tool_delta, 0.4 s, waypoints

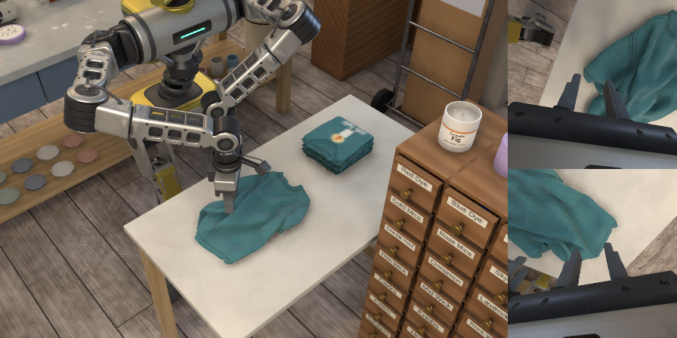R -79 977 901, 0 100 0, -10 0 -99, 36. L -105 1070 1112, 7 100 -4, 82 -9 -56, 37. Base. Camera 1139, -2 70 72, 100 2 0

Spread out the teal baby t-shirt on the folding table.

R500500500 L500493527499502476500 B500500500
